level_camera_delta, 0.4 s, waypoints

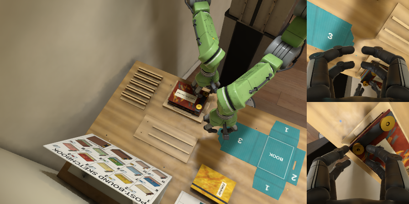R 144 942 529, 0 100 0, -94 0 -33, 35, tips 19 -26 147, 18 25 147, -18 25 147, -18 -25 147. L 176 897 330, 0 100 0, -100 0 7, 12, tips 18 14 131, 18 -14 131, -18 -14 131, -18 14 131. Base. Camera 1014, -8 89 45, 100 9 0

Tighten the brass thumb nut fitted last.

R497500498500478500499t500500500i500500500m500500500r500500500 L500500499500500501499t500501500i500500500m500500500r500500500 B500500500
